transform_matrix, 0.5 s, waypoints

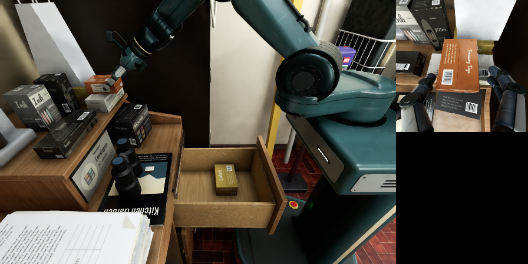R 693 -166 499, 77 7 -64, 8 -100 0, 84, tips 0 -50 122, 10 48 123, -10 48 123. Camera 401 395 709, 4 -80 -60, -100 -2 -3
matrix: 0.637 0.083 0.767 0.693 0.049 -0.997 0.066 -0.166 0.770 -0.004 -0.638 0.499; gripper: 0.084; thumb: 0.000 -0.050 0.122; index: 0.010 0.048 0.123; middle: -0.010 0.048 0.123

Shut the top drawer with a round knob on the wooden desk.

matrix: 0.640 0.089 0.764 0.551 0.054 -0.996 0.070 -0.161 0.767 -0.004 -0.642 0.479; index: 0.010 0.049 0.123; middle: -0.010 0.049 0.123
